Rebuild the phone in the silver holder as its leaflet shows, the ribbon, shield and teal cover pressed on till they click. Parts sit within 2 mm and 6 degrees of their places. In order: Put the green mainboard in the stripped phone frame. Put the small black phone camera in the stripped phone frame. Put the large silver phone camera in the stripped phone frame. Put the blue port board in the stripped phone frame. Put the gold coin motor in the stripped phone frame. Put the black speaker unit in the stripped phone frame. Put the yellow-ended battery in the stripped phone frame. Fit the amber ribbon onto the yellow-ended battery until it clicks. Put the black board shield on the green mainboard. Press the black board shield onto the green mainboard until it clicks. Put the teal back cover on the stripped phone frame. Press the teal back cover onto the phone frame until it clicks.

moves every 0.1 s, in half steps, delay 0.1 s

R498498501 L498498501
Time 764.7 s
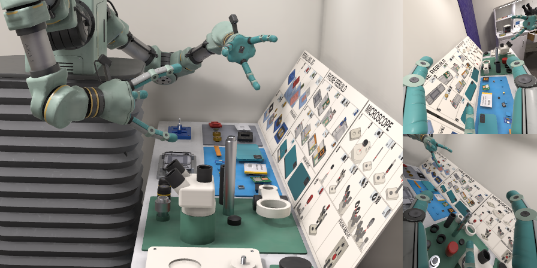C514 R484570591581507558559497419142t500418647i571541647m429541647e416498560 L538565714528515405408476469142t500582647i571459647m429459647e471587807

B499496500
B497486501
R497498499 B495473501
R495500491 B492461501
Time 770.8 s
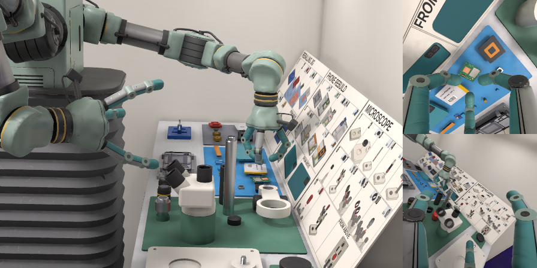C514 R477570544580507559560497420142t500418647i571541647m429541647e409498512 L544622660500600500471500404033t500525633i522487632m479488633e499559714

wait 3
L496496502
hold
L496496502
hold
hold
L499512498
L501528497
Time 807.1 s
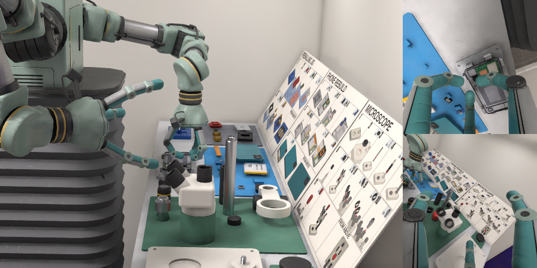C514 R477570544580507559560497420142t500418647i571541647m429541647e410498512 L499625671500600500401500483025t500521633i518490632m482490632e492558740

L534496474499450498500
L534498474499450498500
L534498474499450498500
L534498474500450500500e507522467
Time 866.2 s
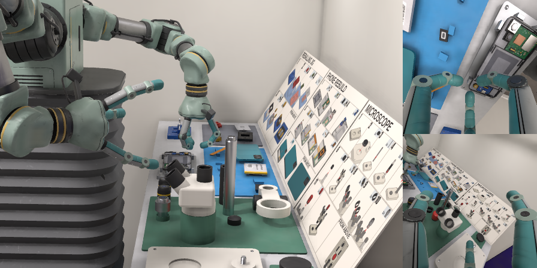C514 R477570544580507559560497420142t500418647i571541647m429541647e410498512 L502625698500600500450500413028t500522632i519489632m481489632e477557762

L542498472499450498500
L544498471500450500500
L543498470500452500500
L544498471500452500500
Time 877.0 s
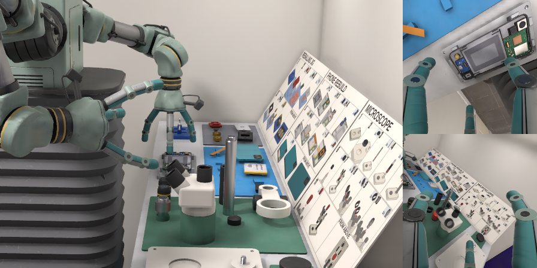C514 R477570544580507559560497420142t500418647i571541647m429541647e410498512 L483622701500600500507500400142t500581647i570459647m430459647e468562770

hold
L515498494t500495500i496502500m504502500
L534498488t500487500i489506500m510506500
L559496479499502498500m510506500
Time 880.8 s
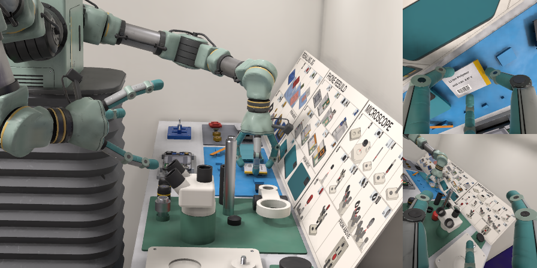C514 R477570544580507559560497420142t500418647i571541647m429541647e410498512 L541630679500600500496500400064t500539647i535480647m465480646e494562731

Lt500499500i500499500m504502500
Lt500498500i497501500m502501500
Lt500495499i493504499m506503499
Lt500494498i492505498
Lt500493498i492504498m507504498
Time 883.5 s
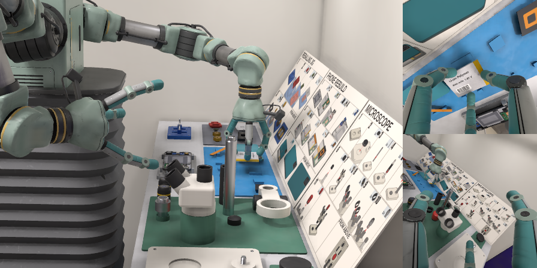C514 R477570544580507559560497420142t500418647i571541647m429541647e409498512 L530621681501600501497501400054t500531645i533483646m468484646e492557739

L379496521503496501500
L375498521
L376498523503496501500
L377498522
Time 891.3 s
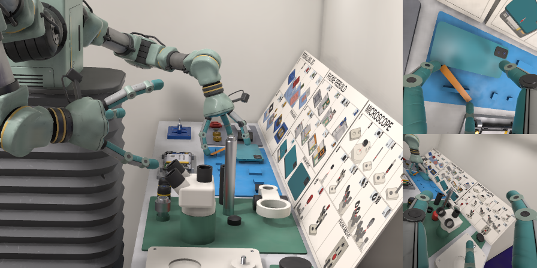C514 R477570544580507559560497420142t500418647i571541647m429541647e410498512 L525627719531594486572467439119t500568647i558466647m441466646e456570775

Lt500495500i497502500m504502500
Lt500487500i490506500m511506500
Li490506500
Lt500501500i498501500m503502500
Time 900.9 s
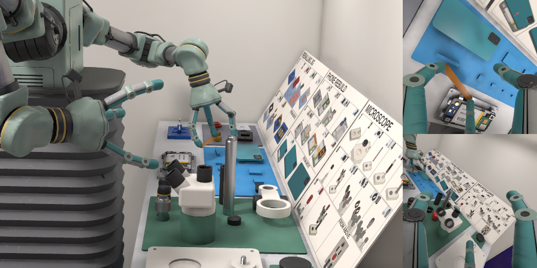C514 R477570544580507559560497420142t500418647i571541647m429541647e410498512 L512618706530595493589470465100t500557647i552472647m449472647e461570772

L425498430495452507500e556500453
L427498430495454507500e566482450
L432504439495458507500e566470450
L442512448497462506500e563466452
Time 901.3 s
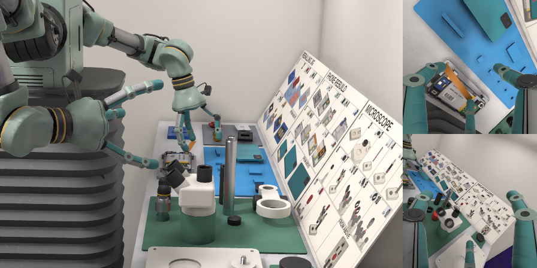C514 R477570544580507559560497420142t500418647i571541647m429541647e410498512 L499619693527596499596473492100t500557647i552472647m449472647e471569764

L456518465497472504500e546472463
L472522479497480504500e529482477
L484516493e514490488
hold
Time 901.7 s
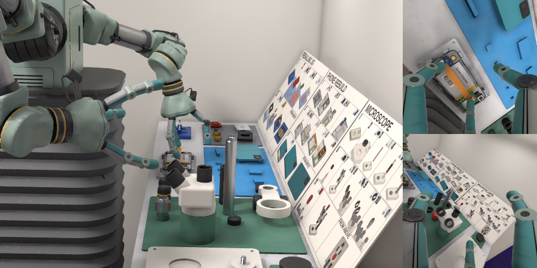C514 R477570544580507559560497420142t500418647i571541647m429541647e410498512 L495622690526597500597474503100t500557647i552472647m449472647e477565760

L496502500
L498500501500500500500
hold
L498498501
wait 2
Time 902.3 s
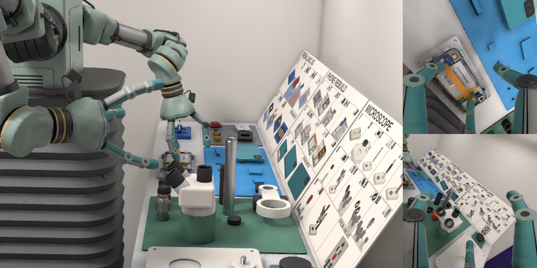C514 R477570544580507559560497420142t500418647i571541647m429541647e410498512 L495622690526597501597474503100t500557647i552472647m449472647e477565759

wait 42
L500502500
L499506498501500497500e505496497
L499510498e507492496
L500508500e506490499
L498506501
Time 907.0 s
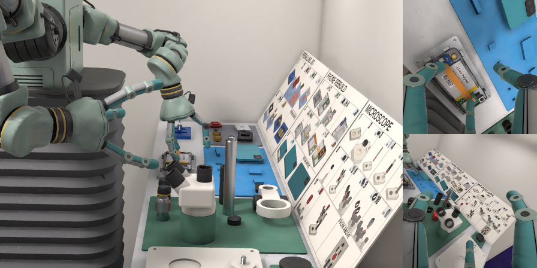C514 R477570544580507559560497420142t500418647i571541647m429541647e410498512 L495624689526596501596474503100t500557647i552472647m449472647e478564759

L498504501
hold
hold
hold
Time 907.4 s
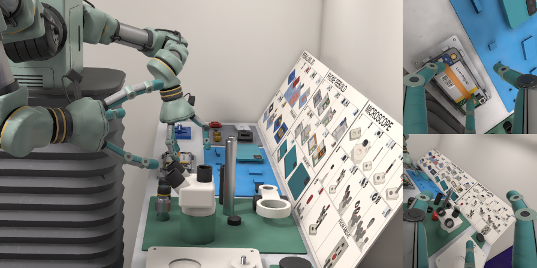C514 R477570544580507559560497420142t500418647i571541647m429541647e410498512 L495625689526596501596474503100t500557647i552472647m449472647e478564759

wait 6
L499500503
L499504503
hold
L499506503e501496502
hold
L499506503
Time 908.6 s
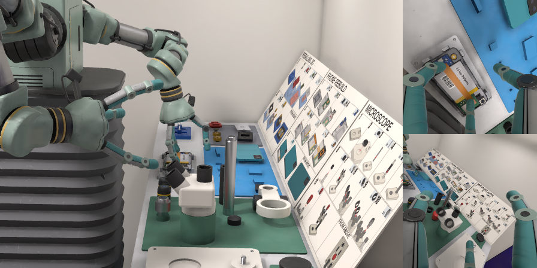C514 R477570544580507559560497420142t500418647i571541647m429541647e410498512 L495625689526596501596474503100t500557647i552472647m450472647e478563759

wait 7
L499502503
L499498503
Lt500502500i497499500m501499500
Lt500507500i502496500m496496500
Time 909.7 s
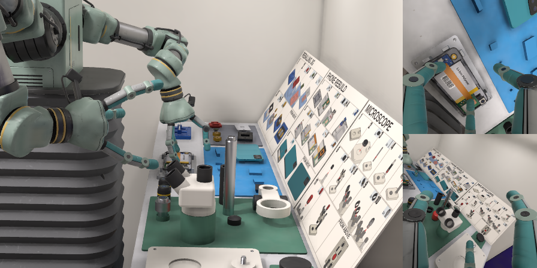C514 R477570544580507559560497420142t500418647i571541647m429541647e410498512 L495625689526597501597474503100t500557647i552472647m450472647e478563759

Lt500509500i505495500m493495500
Li506495500m492494500
Li507495499m493495499
Li506496499m496497499
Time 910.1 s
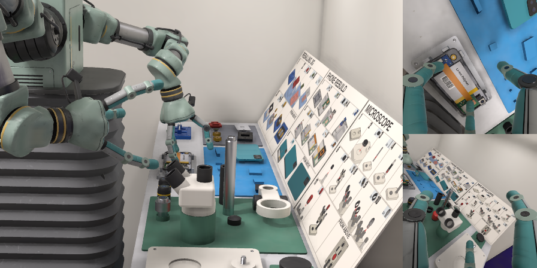C514 R477570544580507559560497420142t500418647i571541647m429541647e410498512 L495625689526596501596474503114t500566647i556468647m444468647e479563759

Lm496497499
Li500499500
Li498501500m496497499
Lm499499500
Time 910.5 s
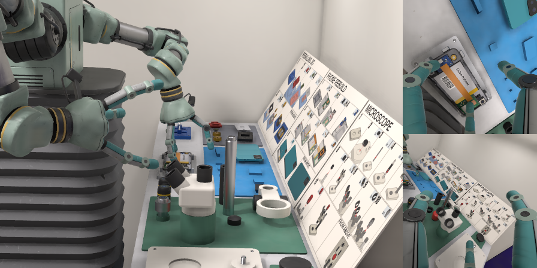C514 R477570544580507559560497420142t500418647i571541647m429541647e410498512 L495625689526596501596474503119t500566647i559466646m441466646e478563759

L498494501
L498488501
L498480501
L498472501m501501500
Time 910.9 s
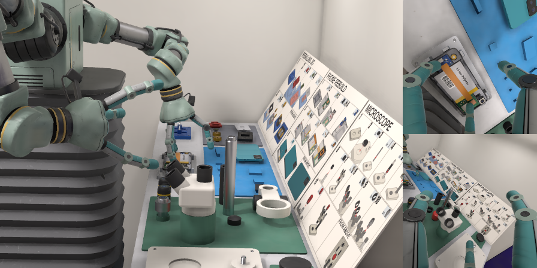C514 R477570544580507559560497420142t500418647i571541647m429541647e410498512 L495623689527596501596473503119t500566647i558466646m440465647e479562759

L498468501
L498466501
hold
L498484501m501500500
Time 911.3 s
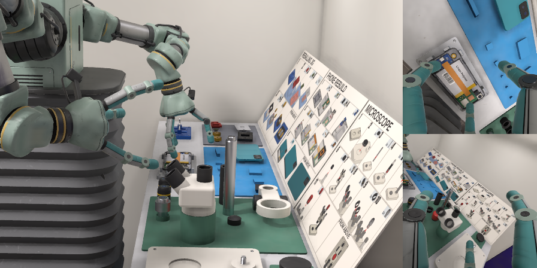C514 R477570544580507559560497420142t500418647i571541647m429541647e410498512 L495619689527596501596473503118t500566647i558466646m441466646e480559759

hold
hold
hold
L512498489499508503500t500497499i495503500m504502500
L528498476499516503500t500489499i489507500m511506500
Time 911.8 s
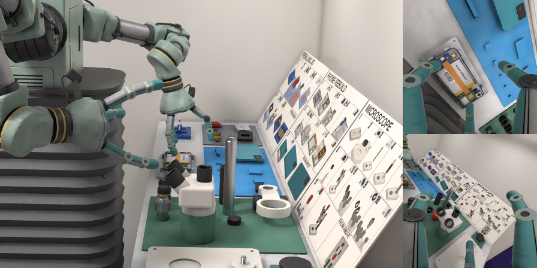C514 R477570544580507559560497420142t500418647i571541647m429541647e410498512 L495618689526596501596474502116t500566647i557467646m443467646e480559758

L545498457499526507500t500489500i488507501m511506500
L559498445500536509500t500492500i489507500m511506500
L567496436500542509500t500495500i489506500m511506500
L572496431500548509500t500496500i490506500m510507500
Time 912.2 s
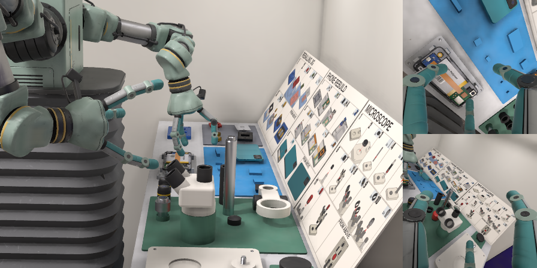C514 R477570544580507559560497420142t500418647i571541647m429541647e410498512 L504619681522598497597478485087t500554646i543475646m456474646e485558753

L573496430501548511500t500494500i489506500m510506500
L575496429503550510500t500493500i491505500m510506500
L575496429503548510500t500489500i496502500m504502500
L575496429505548509500t500488500i497502500m504502500
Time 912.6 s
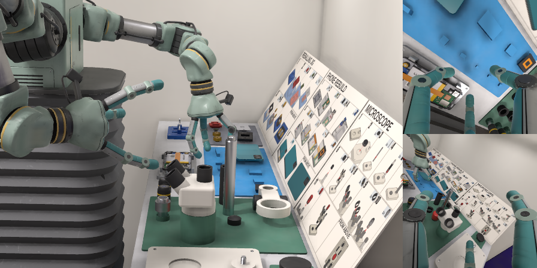C514 R477570544580507559560497420142t500418647i571541647m429541647e410498512 L516619669514599494590484460065t500546646i533481647m467481647e492555742

L573496430505548509500t500498500i496502499m504502499
L572496428505550509500t500491498i484509495m516510495
L572498428505550509500t500498500i498501500m502501500
L572498428506550506500t500487498i489506497m511506497
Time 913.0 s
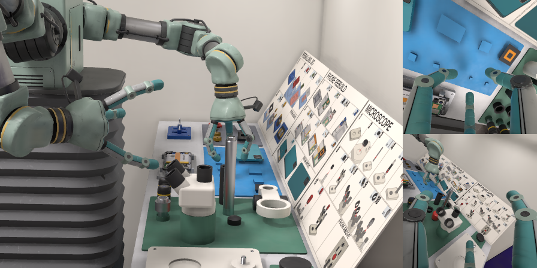C514 R477570544580507559560497420142t500418647i571541647m429541647e410498512 L526619659508600494579490439046t500537646i524486644m475486644e498552727

L572502428507550505500t500500501i508496502m493496502
L572508431507548505500t500501501i507496502
L564518437507544505500
L552528449506540503500m496498501
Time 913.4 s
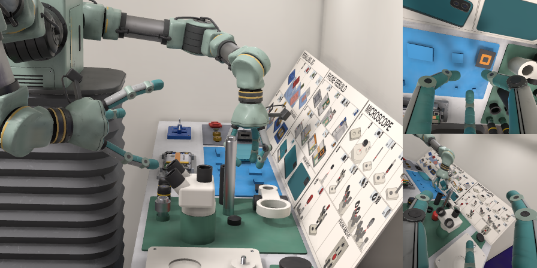C514 R477570544580507559560497420142t500418647i571541647m429541647e410498512 L538620648502600497560496420051t500535646i529483646m472484646e501550708

L535534465505532502500
L522534481503522501500
L510524492502512499500
hold
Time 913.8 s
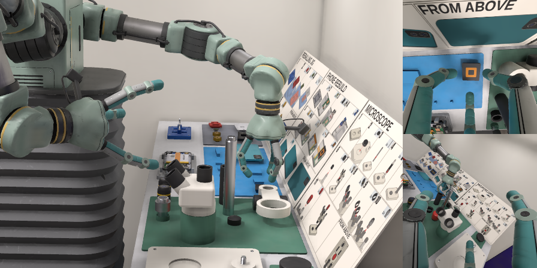C514 R477570544580507559560497420142t500418647i571541647m429541647e409498512 L544626642499600500545500411055t500535647i531482647m469482646e501552696

hold
hold
hold
L496504500
L497510499500498500500
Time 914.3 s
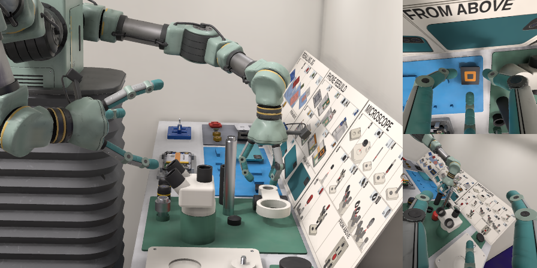C514 R477570544580507559560497420142t500418647i571541647m429541647e409498512 L545627642500600500544500410055t500535647i531482647m469482646e501552696

L497516499
L498516501
L496514502
L496510502
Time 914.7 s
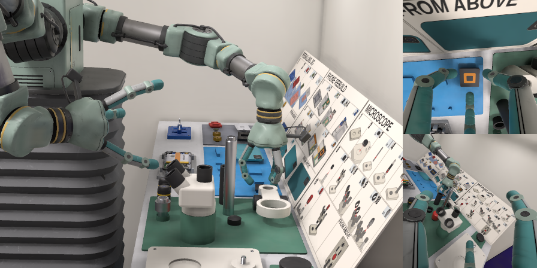C514 R477570544580507559560497420142t500418647i571541647m429541647e409498512 L545629642500600500545500411055t500535647i531482647m469482646e500554695

hold
hold
hold
Lt500495500i495503500m504502500
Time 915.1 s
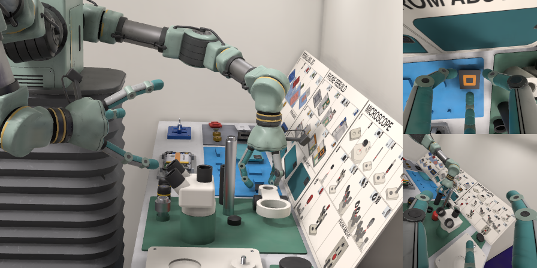C514 R477570544580507559560497420142t500418647i571541647m429541647e409498512 L545630642500600500545500411055t500535647i531482647m469482646e500555695

hold
Lt500495500m504502500
Lt500495500i495503500m504502500
Lt500495500i495503500m504502500
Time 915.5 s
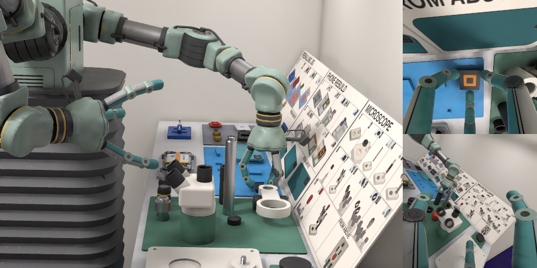C514 R477570544580507559560497420142t500418647i571541647m429541647e409498512 L545630642500600500545500411044t500529647i526485647m474485646e500555695

Lt500495500i495503500m504502500
Lt500499499i498501499m501501499
Lt500496498i494503497m505503498
Lt500494497i490505495m509505496
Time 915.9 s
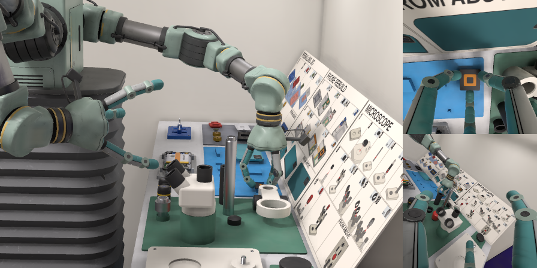C514 R477570544580507559560497420142t500418647i571541647m429541647e409498512 L545630642500600500545500411038t500526646i523487646m475486646e500555695

Li491505496m509505497
Lt500494498i490505496m510505496
Li491505497m509505497
Li496503499m506503498
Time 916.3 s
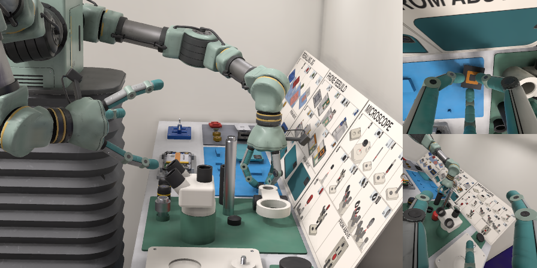C514 R477570544580507559560497420142t500418647i571541647m429541647e410498512 L544630642500600500545500411024t500520644i515491643m481489644e500555695

L499494503t500501501i500500501m501501500
L499488503t500500501i501499501m500500501
L499482503i500499501m501500501
L496476502t500498500i498501500m503501500
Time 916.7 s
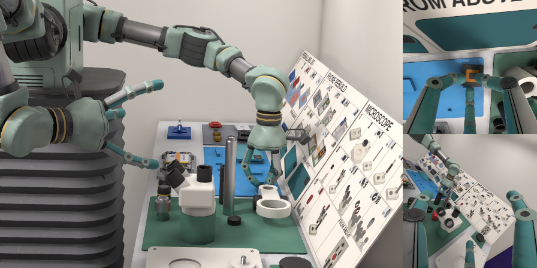C514 R477570544580507559560497420142t500418647i571541647m429541647e410498512 L545629642500600500545500411020t500519644i514492644m484490644e501554695

L496472502t500497500i496502499m504502499
L496474502t500500502i501500503m500500502
Lt500500502i501499503m499500503
Lt500499502i501500503m500500503
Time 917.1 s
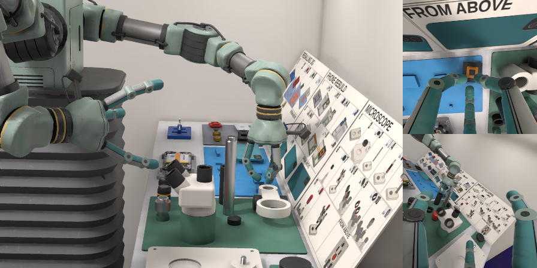C514 R477570544580507559560497420142t500418647i571541647m429541647e409498512 L545626642500600500545500411019t500518646i514492646m485491646e501552696

Lt500496501i497502501m503502501
Lt500495500i496503500m505503500
Lt500495500i495503500m505503500
Lt500495500i495503500m505503500
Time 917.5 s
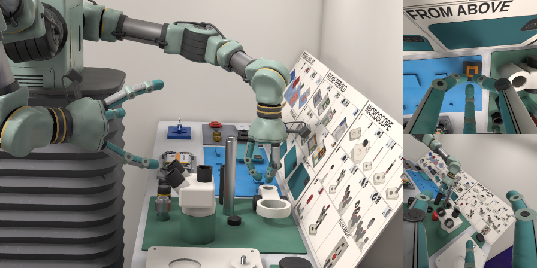C514 R477570544580507559560497420142t500418647i571541647m429541647e409498512 L545626642500600500545500411010t500513647i511494647m488493647e501552696

Lt500495500i495503500m505503500
Lt500495500i495503500m505503500
Lt500504500i504497500m497498500
L498492501t500514500i512493499m489493499
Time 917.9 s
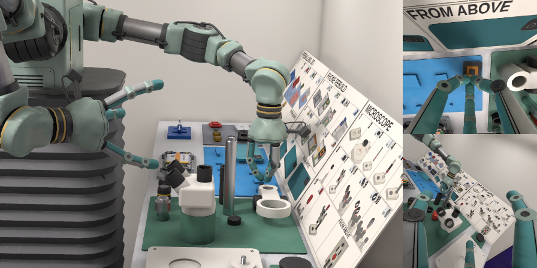C514 R477570544580507559560497420142t500418647i571541647m429541647e409498512 L545625642500600500545500411002t500509647i507496648m492495648e501552696

L496486502t500521499i519489499m481489499
L496482502t500522500i521488500m480489500
L496482502
Lt500507500
